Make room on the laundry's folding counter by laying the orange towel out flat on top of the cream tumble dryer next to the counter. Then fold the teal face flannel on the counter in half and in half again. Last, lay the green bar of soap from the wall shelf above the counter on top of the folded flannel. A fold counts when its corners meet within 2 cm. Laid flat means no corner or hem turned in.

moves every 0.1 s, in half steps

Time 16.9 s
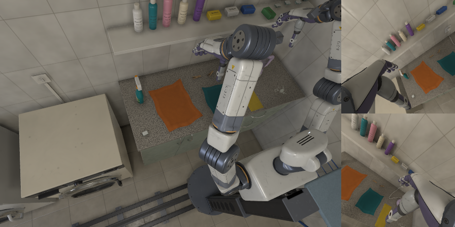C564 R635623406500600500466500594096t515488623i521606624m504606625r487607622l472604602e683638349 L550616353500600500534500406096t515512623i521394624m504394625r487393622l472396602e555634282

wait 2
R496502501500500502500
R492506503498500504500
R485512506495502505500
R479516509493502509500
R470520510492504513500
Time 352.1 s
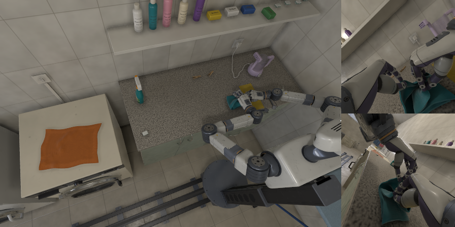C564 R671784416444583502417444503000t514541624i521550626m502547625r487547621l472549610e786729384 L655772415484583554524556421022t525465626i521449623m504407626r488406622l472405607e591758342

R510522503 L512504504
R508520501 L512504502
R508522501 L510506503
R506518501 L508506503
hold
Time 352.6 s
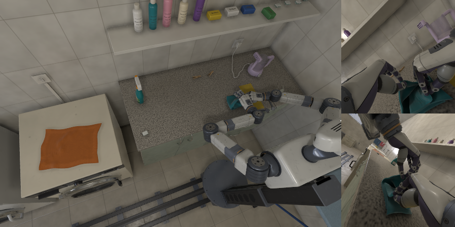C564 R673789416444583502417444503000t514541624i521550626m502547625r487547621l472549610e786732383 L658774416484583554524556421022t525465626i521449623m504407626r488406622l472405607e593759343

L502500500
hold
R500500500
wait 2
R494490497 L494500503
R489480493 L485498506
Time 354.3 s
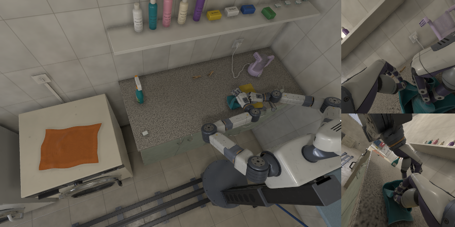C564 R670786413444583502417444503000t514541624i521550626m502547625r487547621l472549610e786730383 L654774419484583554524556421022t525465626i521449623m504407626r488406622l472405607e590758342

R510522503 L510506501
R508520501 L508506501
R504512501 L506504501
hold
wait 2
Rt504526487i498485493m503493496r500502500l500502500
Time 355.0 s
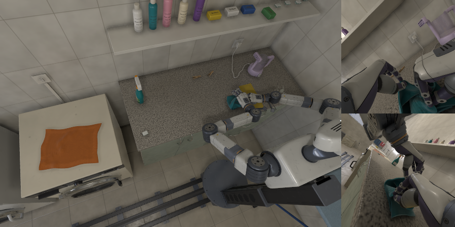C564 R671789413444583502417444503000t514541624i521550626m502547625r487547621l472549610e786733382 L655775420484583554524556421022t525465626i521449623m504407626r488406622l472405607e592759342

Rt502511494i499496497m502502498r500508501l499506500
Rt501494500i500510500m500515501r499514501l499516500
Rt500487501i499514500m500513500r500517501l500517500
Rt500483502i499513499m500513500r501511500
Rt500488501i499510499m501512499r501506499
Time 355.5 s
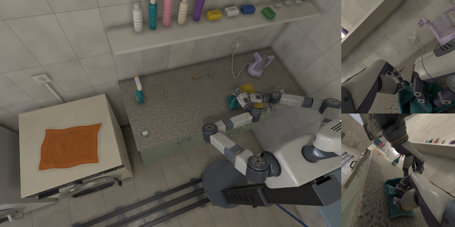C564 R671789413444583502417444503016t515532624i521563625m504561625r487564622l472566610e786732382 L655775420484583554524556421022t525465626i521449623m504407626r488406622l472405607e592759342

Rt500496500i499507499m500510499
hold
hold
Rt500501500i500498500
R502500500i500496500m500500501
R504500501i500495500m500499501
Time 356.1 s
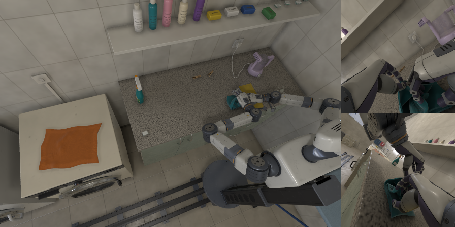C564 R671789413444583502417444503027t515528624i521570625m504570624r488566621l472567610e786732382 L655775420484583554524556421022t525465626i521449623m504407626r488406622l472405607e592759342

R506500501i500495500m501498501
R506500501i500495500
R506500501m500499501
R508500501i500497500m500499501
R510500499m500499501
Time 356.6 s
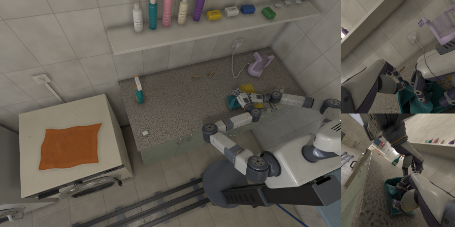C564 R673789413444583502417444503023t515528624i521565625m504566625r488566621l472567610e787732382 L655775420484583554524556421022t525465626i521449623m504407626r488406622l472405607e592759342

R512500500
R516500500
R520500501i500499500
R524500501
R526500501
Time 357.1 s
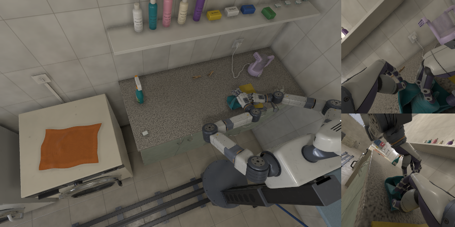C564 R677789413444583502417444503022t515528624i521564625m504565626r488566621l472567610e790732379 L655775420484583554524556421022t525465626i521449623m504407626r488406622l472405607e592759342

R528498502
R532498502
R532494502i500500501
R532492502
R528486500m499500499
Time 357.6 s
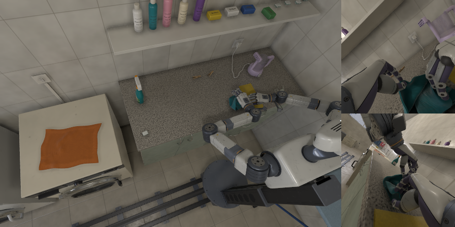C564 R684788414444583502417444503022t515528624i521565626m504566626r488566621l472567610e794730376 L655775420484583554524556421022t525465626i521449623m504407626r488406622l472405607e592759342

R524482499i500500499
R518482500
Ri500501499
Rm501500500
hold
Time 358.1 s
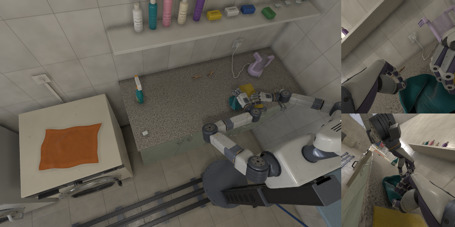C564 R688785414444583502417444503022t515528624i521565625m503565625r488566621l472567610e797727374 L655775420484583554524556421022t525465626i521449623m504407626r488406622l472405607e592759342

hold
hold
hold
R509490511500494498500
R517480522501486494500
R522472533501482490500 L502502500498498500500e503494506
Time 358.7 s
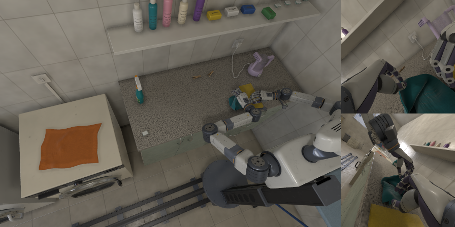C564 R690783416446584499416446498022t515528624i521565625m504565625r488565621l472567610e796726375 L655775420484583554524556421022t525465626i521449623m504407626r488406622l472405607e592759342

R519474537500480488500 L506502501
R517476540500480488500 L510502501500496500500
R515480542502480488500 L514502502500494500500
R513484544501480490500 L520502503500492500500
R511488544501482490500 L524502501500492500500
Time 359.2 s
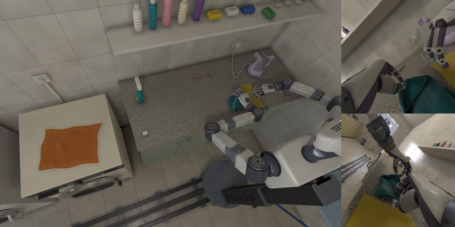C564 R694778426455589492413454484022t515528624i521565625m504565625r488566621l472567610e791723381 L658776420482583553528556422022t525465626i521449623m504407626r488406622l472405607e595759344

R509490543501484490500 L528506502500492500500
R507490543503484490500 L532508502500490500500
R504494535503488490500 L534512502500490500500
R500494528501492492500 L536516503500490500500
R499498520501496494500 L532518502500492500500
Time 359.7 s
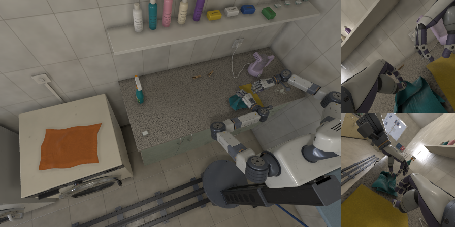C564 R695776434462592489412461474022t515528624i521565625m504565625r488566621l472567610e783722388 L666778420478583551534556424022t525465626i521449623m504407626r488406622l472405607e606761347

R498498516 L530516500500492500500
R496500512502498498500 L528516500500492500500e537502507
R497498510500498498500 L528514500500492500500
R497498508 L518508500
R499500504500500498500
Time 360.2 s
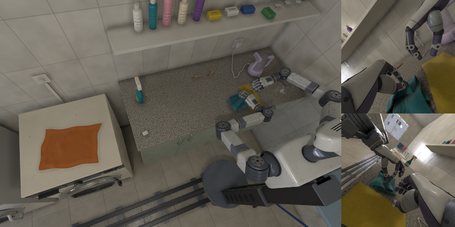C564 R695776437464593489411462473022t515528624i521565625m504565625r488566621l472567610e780721390 L671781420475583550538556426022t525465626i521449623m504407626r488406622l472405607e615762348

hold
hold
hold
hold
R490504499496498503500t500493500i500508500m500507500r500508500l500508500 L501500496
R480510495491494507500 L503498492
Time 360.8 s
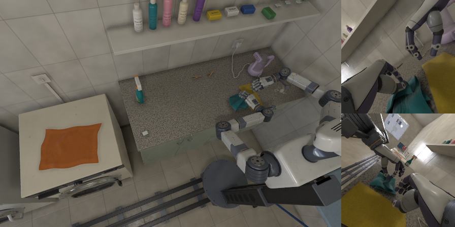C564 R694776437464593488411462473025t515527624i521567625m504566625r488567621l472569610e779721390 L671781420475583550538556426022t525465626i521449623m504407626r488406622l472405607e615762348

R472514494489492509500i500506500 L504496488
R472516494489490509500 L504496488
R472514494487490508500 L504496488
R472516494487490506500 L504496488
R474514495489492507500 L504496488
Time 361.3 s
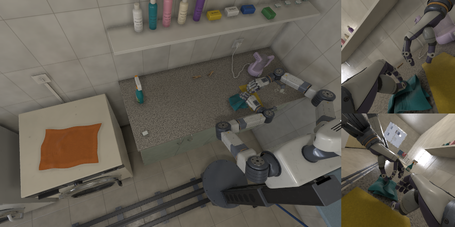C564 R688779435459589477416454471036t515521624i521573625m504572625r488573621l472575610e771727394 L672780418475583550538556426022t525465626i521449623m504407626r488406622l472405607e615763347

R474514495489492505500 L504496488
R475514493489492505500 L504498488
R475514493491492505500 L504498486
R477516493491494505500 L504498486
R479516493491494505500 L504498486
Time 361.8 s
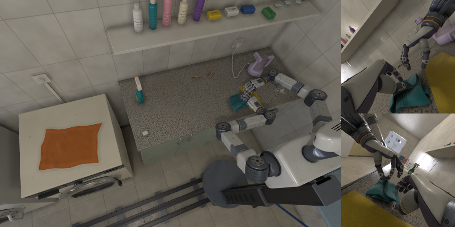C564 R682783433457584467421448469036t515521624i521573625m504572625r488573621l472575610e763731397 L673779414475583550538556426022t525465626i521449623m504407626r488406622l472405607e615763347

R479514493490492503500 L504500488
R480512495492492503500 L503500490
R486508496
hold
hold
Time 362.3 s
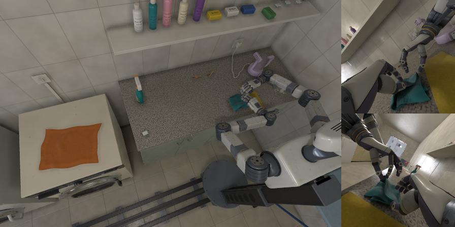C564 R678785432457581460423444469036t515521624i521573625m504572625r488573621l472575610e756734398 L673779413475583550538556426022t525465626i521449623m504407626r488406622l472405607e615764347

R500500498
hold
hold
R500500500500506500500 L496496499
R502500500500512500500 L492494501
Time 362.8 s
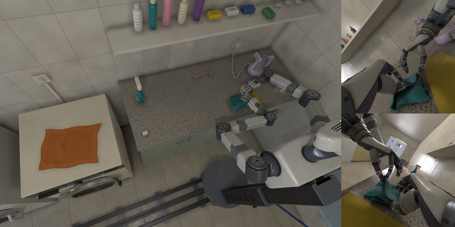C564 R678785432457581461423444469036t515521624i521573625m504572625r488573621l472575610e757734398 L673779412475583550538556426022t525465626i521449623m504407626r488406622l472405607e615764347

R504500501500516500500 L490490501
R504498501500516500500 L490492503
R502498500500516500500 L490492503e489490507
R502498500500514500500 L488492502
R502500500500516500500 L488490502
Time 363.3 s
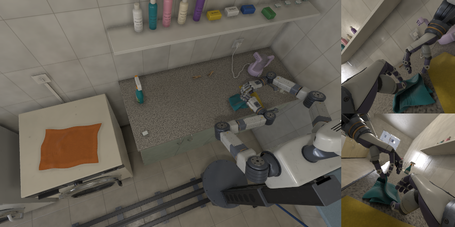C564 R678785432452581467419444480036t515521624i521573625m504572625r488573621l472575610e765734395 L671777413475583550538556426022t525465626i521449623m504407626r488406622l472405607e613762347

R502500500500516500500 L488490502
R502500498500516500500 L490492503
R500500498500514500500 L490492503
R500500498500514500500 L490494503
R500502498500514502500 L490494503
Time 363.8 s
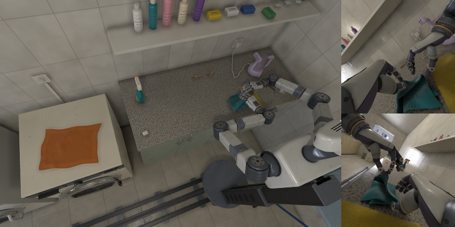C564 R678785432449581473417445490036t515521624i521573625m504572625r488573621l472575610e771733392 L668775414475583550538556426022t525465626i521449623m504407626r488406622l472405607e610762347

R500502498500514502500 L490496503
R501502496500514500500 L490494503
R501500496500514500500 L490496503
R499502496500514500500 L490494501
R498502498500514500500 L492496501
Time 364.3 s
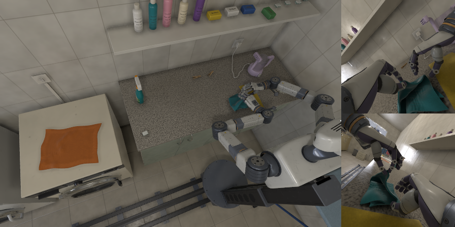C564 R678785431446581479417444499036t515521624i521573625m504572625r488573621l472575610e776733390 L666774414475583550538556426022t525465626i521449623m504407626r488406622l472405607e608761347

R498500498500514500500 L492494503
R499500496500514500500 L490496503
R501502496500514500500 L490494503
R499502496500512500500 L490496503
R498502498500512500500 L492496503
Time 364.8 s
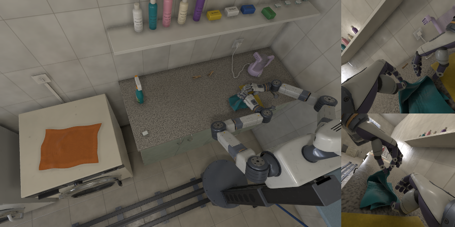C564 R678786431444581485417444509036t515521624i521573625m504572625r488573621l472575610e780733387 L663773415475583550538556426022t525465626i521449623m504407626r488406622l472405607e606761347

R498500498 L494498501
hold
hold
hold
R490502499
R482506498
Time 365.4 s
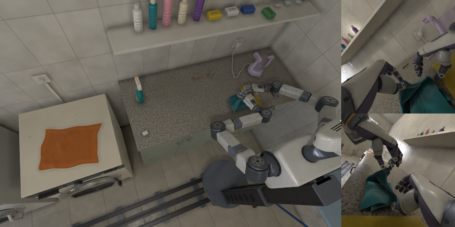C564 R677786431443581487418444512036t515521624i521573625m504572625r488573621l472575610e781733386 L663773415475583550538556426022t525465626i521449623m504407626r488406622l472405607e606761347

R474508495
R474506497
R476504501e485498510
R479502505 L502500500
R485500508 L502502502
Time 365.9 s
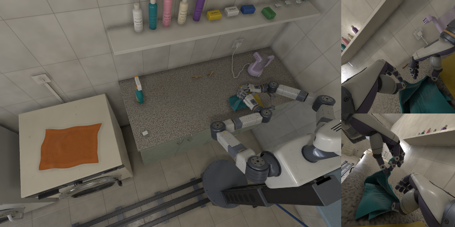C564 R672787430443581487418444511036t515521624i521573625m504572625r488573621l472575610e777734389 L663773415475583550538556426022t525465626i521449623m504407626r488406622l472405607e606761347

R489500511 L501502504
R492498513 L503504506
R492498515 L503504506
R494498515 L503504506
R492498515 L503502506
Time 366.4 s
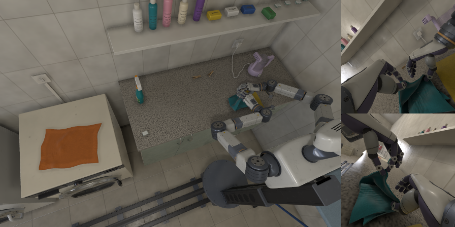C564 R670787433443581486418444511036t515521624i521573625m504572625r488573621l472575610e774734390 L663773416475583550538556426022t525465626i521449623m504407626r488406622l472405607e607761347

R494500515 L503502506
R492498515 L503504506
R494500515 L503504508
R494498513 L503504506
R497500510 L501502504
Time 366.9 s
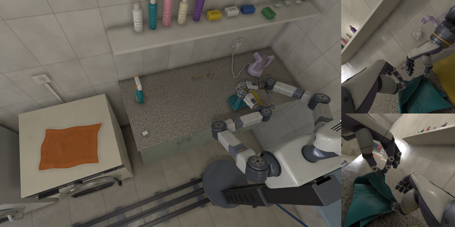C564 R668787437443581487418444511036t515521624i521573625m504572625r488573621l472575610e771734392 L664774418475583550538556426022t525465626i521449623m504407626r488406622l472405607e608761347

hold
hold
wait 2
R498492500 L503500494500498500500
R498484498 L508498487500496500500
R496478498 L510496481500496500500
